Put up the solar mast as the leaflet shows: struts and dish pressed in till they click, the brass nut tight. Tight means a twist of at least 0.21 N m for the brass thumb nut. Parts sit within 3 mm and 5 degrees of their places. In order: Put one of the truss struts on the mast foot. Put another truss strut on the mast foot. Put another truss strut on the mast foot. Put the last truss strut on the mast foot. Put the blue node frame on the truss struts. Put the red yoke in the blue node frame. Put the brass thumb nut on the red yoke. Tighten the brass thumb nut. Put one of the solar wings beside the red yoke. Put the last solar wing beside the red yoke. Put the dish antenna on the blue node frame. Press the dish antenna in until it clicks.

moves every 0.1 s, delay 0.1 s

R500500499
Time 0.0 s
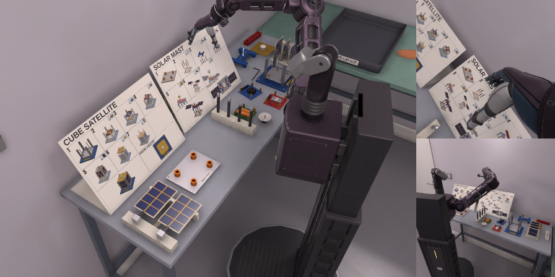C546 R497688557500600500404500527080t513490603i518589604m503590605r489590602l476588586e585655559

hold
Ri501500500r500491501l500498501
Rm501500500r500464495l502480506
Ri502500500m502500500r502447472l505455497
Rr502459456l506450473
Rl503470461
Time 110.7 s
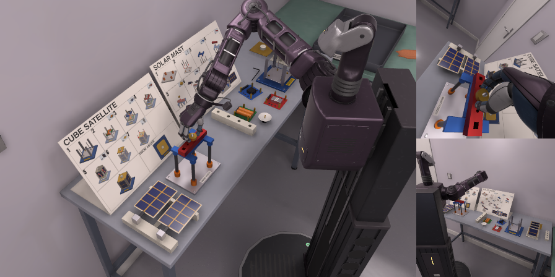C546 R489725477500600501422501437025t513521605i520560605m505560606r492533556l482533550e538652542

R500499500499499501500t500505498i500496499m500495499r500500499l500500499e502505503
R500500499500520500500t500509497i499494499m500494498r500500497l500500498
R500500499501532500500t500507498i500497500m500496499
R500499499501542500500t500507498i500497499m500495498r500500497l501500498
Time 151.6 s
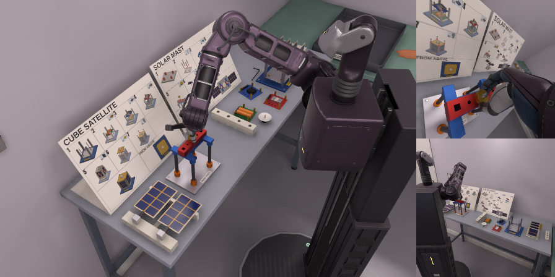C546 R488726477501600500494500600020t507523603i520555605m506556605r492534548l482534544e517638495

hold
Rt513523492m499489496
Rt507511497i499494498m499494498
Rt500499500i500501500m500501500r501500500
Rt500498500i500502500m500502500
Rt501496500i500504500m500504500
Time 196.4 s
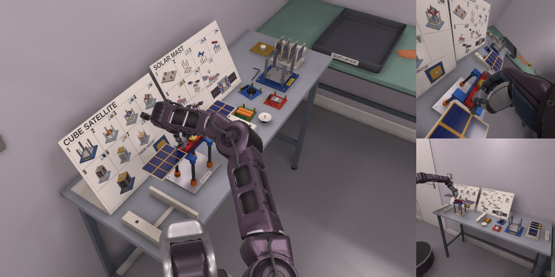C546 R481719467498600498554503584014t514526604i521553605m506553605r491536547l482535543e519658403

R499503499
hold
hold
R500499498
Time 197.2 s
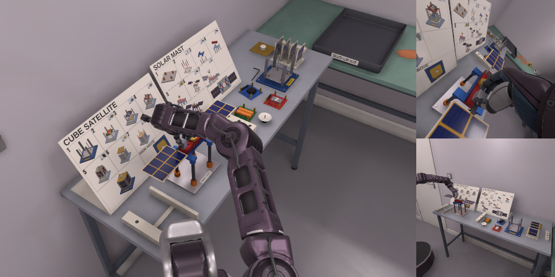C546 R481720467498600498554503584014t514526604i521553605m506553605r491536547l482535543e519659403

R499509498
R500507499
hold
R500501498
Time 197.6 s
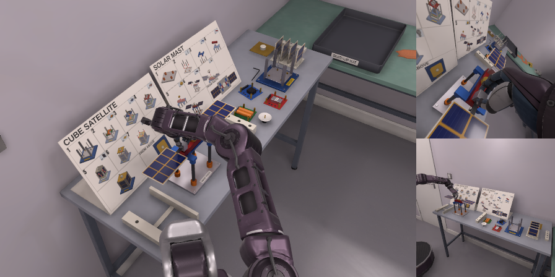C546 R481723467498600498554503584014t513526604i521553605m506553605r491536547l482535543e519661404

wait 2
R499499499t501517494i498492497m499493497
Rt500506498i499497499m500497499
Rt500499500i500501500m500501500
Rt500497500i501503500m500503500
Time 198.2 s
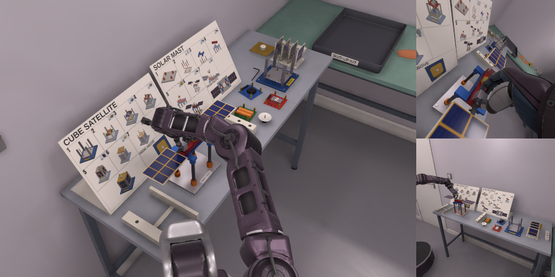C546 R481723467498600498554503584016t513525604i520553605m506554605r491536547l482535543e519661404

Rt500496500i501505500m500505500
Rt500494500i500506500m500506500r500499503l500500502
Rt500496500i499504500m500504500l500499503
R501494498500498500500t500490500i499509500m500509500r500498506l501498505
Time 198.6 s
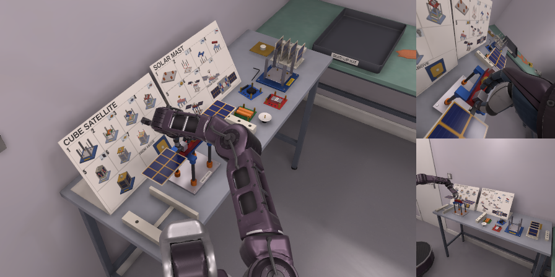C546 R481723467498600498554503584027t513519604i521559605m506559605r491536548l482535544e519661404

R502483498500495500500t500481500i499519500m500519500r500500503
R505477499501491500500r500501503l500500502
R508480499501486500500r500500502l500500502
R511487499501482500500
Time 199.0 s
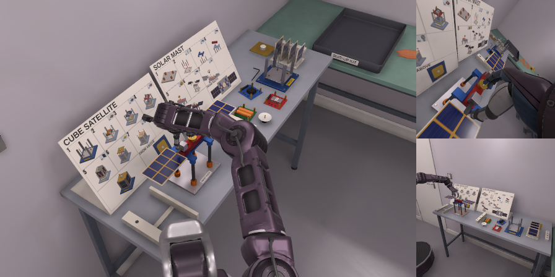C546 R482718467498600498547502588062t513502604i520577605m506577605r491535553l482533548e522658403

R511491499501480500500i500501500
R511493500501480500500r500499501
R510493500501480499500
R509493499501483499500
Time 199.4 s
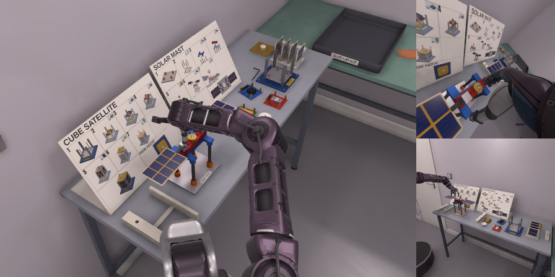C546 R487715467499600499523501597066t513500604i520579605m506579605r491534555l482533550e533655403

R508494499501486500500r500500501
R505495499501491500500
R503498499500495500500
hold
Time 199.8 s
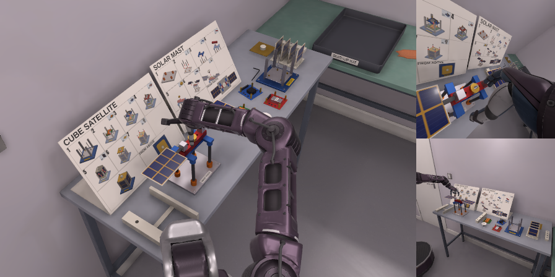C546 R489713467500600500506500600066t513500604i520579605m506579605r491534556l482533550e541654402

hold
hold
hold
B501497499
B504490500
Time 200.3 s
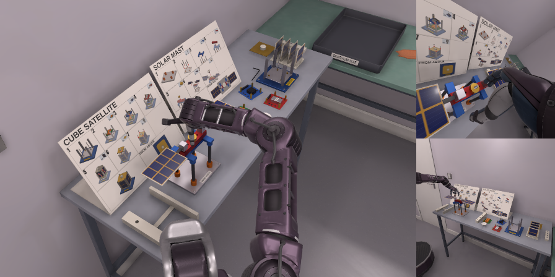C546 R490713467500600500505500600066t513500604i520579605m506579605r491534556l482533550e541654402

B508481500
B511473500
B513466500
B516459501
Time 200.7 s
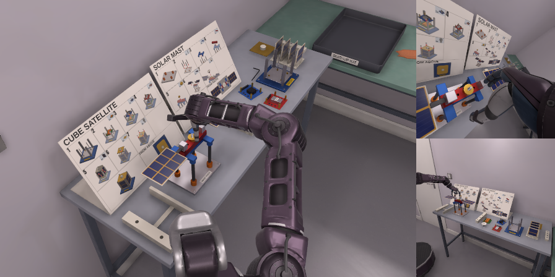C546 R494713473500600500506500600066t513500604i520579605m506579605r491534556l482533550e546654408

B519452501
R499499499 B521446501
B523442501
B524439501
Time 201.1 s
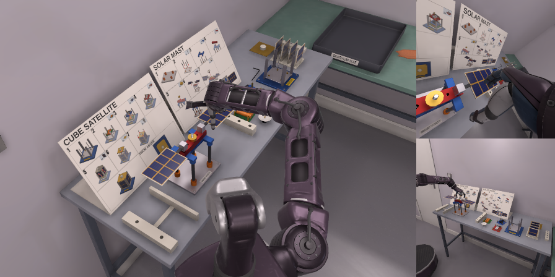C546 R508713488500600500505500600066t513500604i520579605m506579605r491534556l482533550e560654423

B525438501
B525436501
B524438501
B524438501
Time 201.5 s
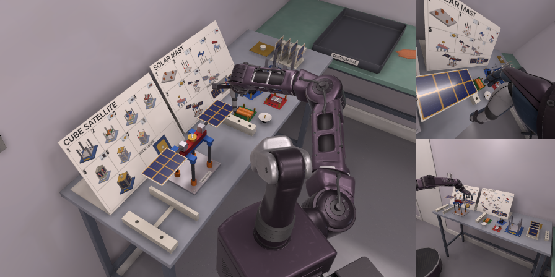C546 R526713509500600500505500600066t513500604i520579605m506579605r491534556l482533550e578654444

B524440500
B522444500
B520449501
B518454501
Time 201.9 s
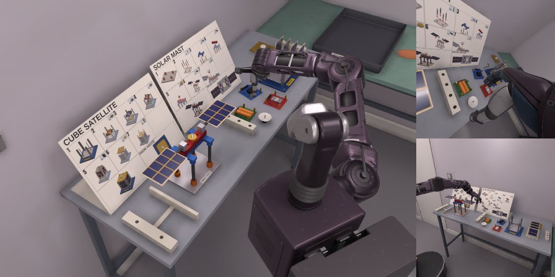C546 R544713529500600500505500600066t513500604i520579605m506579605r491534556l482533550e595654464

B516461501
B513468500
B510475500
B506483500
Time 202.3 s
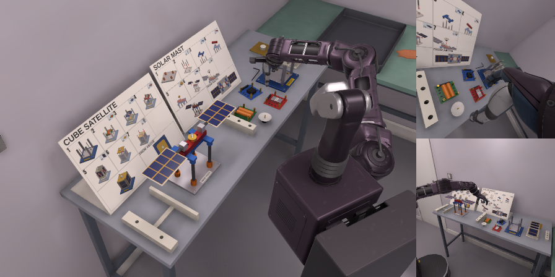C546 R555713543500600500505500600066t513500604i520579605m506579605r491534556l482533550e607654478

B503492500
hold
hold
hold
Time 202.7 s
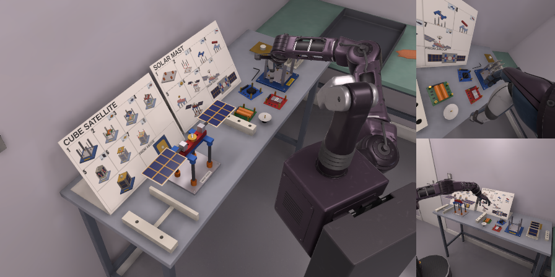C546 R559713546500600500505500600066t513500604i520579605m506579605r491534556l482533550e610654482

hold
hold
hold
hold
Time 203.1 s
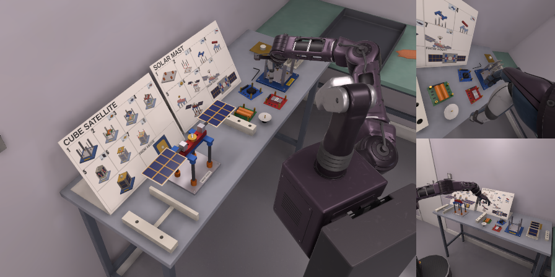C546 R558713546500600500505500600066t513500604i520579605m506579605r491534556l482533550e610654482

R499516498
R500534498e501522505
R501551498e500533507
R501556498e497532506
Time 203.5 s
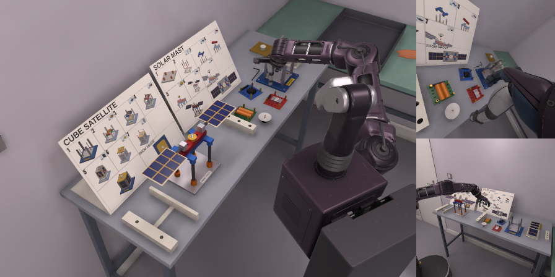C546 R558719546500600500505500600066t513500604i520579605m506579605r491534556l482533550e610658483

R501558497
R500557497
R500552497
R500544498
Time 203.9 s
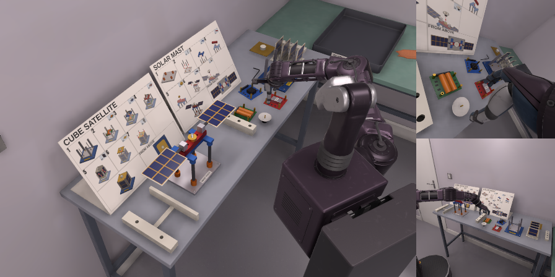C546 R559741546500600500505500600066t513500604i520579605m506579605r491534556l482533550e608670485

R500533498
R500522498e494512500
R499512498e495506500
R500506499e497503500
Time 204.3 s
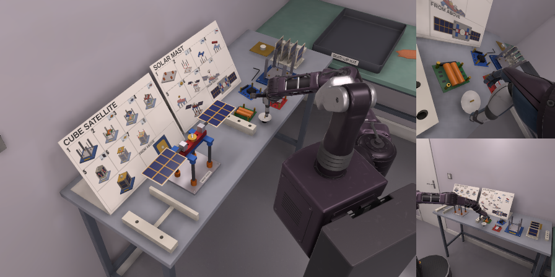C546 R559755546500600500505500600066t513500604i520579605m506579605r491534556l482533550e605678485

R500502499
hold
hold
hold
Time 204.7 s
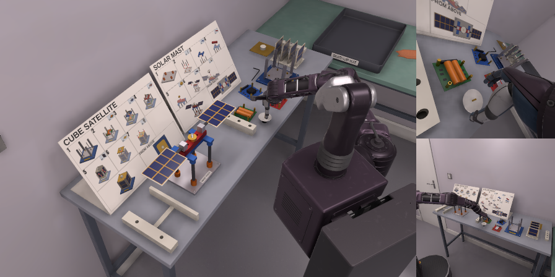C546 R559757546500600500505500600066t513500604i520579605m506579605r491534556l482533550e604679485

R499513498
R500526498e494522499
R500532498500501499500e493528497
R500526499t500507500i500495500m500494500e493523497
R500515499501500500500
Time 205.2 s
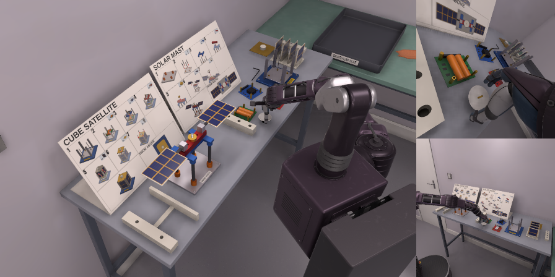C546 R559764546500600500505500600066t513500604i520579605m506579605r491534556l482533550e603685484

R500507499t500507500i500495500m500495500
Rt500506500i500495500m500495500
Rt500506500i500495500m500495500
Rt499505500i500495500m500495500
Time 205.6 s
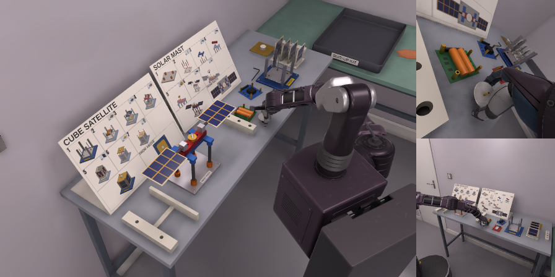C546 R559769546500600500505500600051t513508604i520573605m506572605r491534556l482533550e601689484

Rt499504500i500495500m500495500
Rt500504500i500495500m500495500
Ri500495500m500495500
Rt500500501i501500500m500495500
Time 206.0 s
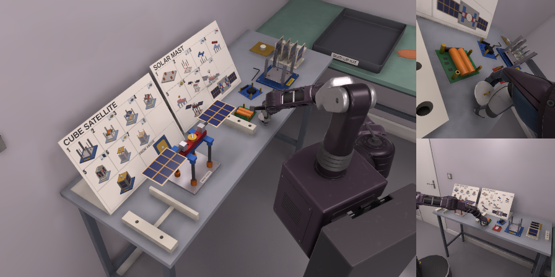C546 R559769546500600500505500600039t512513604i520566605m506565605r491534556l482533550e601689484

Rt500499500i500501500m500496500
Rt500499500m500496500
R499489499m500496500
R499472499m500496500
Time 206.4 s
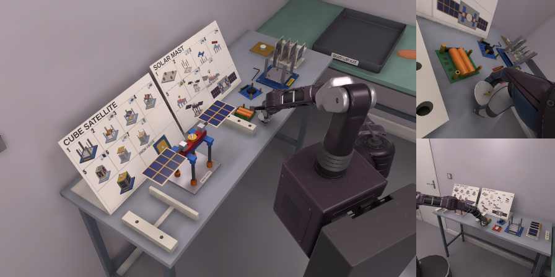C546 R559769546500600500505500600038t512513605i520566605m506560605r491534556l482533550e601689484

R499453499m500496500
R500442498t500501500m499500500e518463502
R499438497t501506500i500497500m500499500r500500499e516463501
R498437497t501511499i500495500m500497499r500500497l500501498e513464499
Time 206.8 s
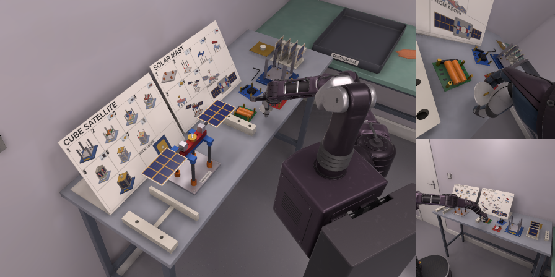C546 R559754546500600501505499600037t512512604i520566605m505557605r491534556l482533550e606680485

R492438493500498500500t501513498i500494499m500495498l501500498e510466498
R485442485500496499500m500494498r500500498l501500498
R476449476499493500500t500511498i499493499m500493498r500500498l501501498
R467458468499491500500r500500498l501500498
